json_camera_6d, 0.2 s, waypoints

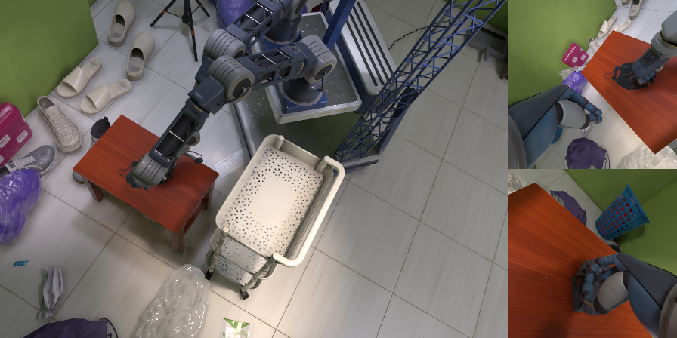R -328 13 1571, -16 40 90, -79 49 -36, 0, tips 15 29 90, 19 39 90, 5 37 54, -8 36 48. L -341 53 1328, 11 54 84, 86 37 -35, 0, tips 9 -36 104, 14 -42 105, 5 -37 56, -8 -35 50. Camera 1842, 16 -40 -90
{"right": {"position": [-0.328, 0.013, 1.571], "rotation": [0.591, 0.770, -0.241, -0.791, 0.493, -0.362], "gripper": 0.000, "thumb": [0.015, 0.029, 0.090], "index": [0.019, 0.039, 0.090], "middle": [0.005, 0.037, 0.054], "ring": [-0.008, 0.036, 0.048]}, "left": {"position": [-0.341, 0.053, 1.328], "rotation": [0.494, -0.758, 0.425, 0.863, 0.368, -0.347], "gripper": 0.000, "thumb": [0.009, -0.036, 0.104], "index": [0.014, -0.042, 0.105], "middle": [0.005, -0.037, 0.056], "ring": [-0.008, -0.035, 0.050]}}

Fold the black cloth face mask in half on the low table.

{"right": {"position": [-0.324, 0.011, 1.569], "rotation": [0.707, 0.683, -0.181, -0.689, 0.608, -0.394], "gripper": 0.000, "thumb": [0.015, 0.033, 0.089], "index": [0.018, 0.037, 0.088], "middle": [0.005, 0.037, 0.054], "ring": [-0.008, 0.035, 0.049]}, "left": {"position": [-0.341, 0.053, 1.328], "rotation": [0.495, -0.758, 0.425, 0.862, 0.368, -0.348], "gripper": 0.000, "thumb": [0.013, -0.045, 0.102], "index": [0.015, -0.034, 0.102], "middle": [0.005, -0.037, 0.056], "ring": [-0.008, -0.035, 0.051]}}
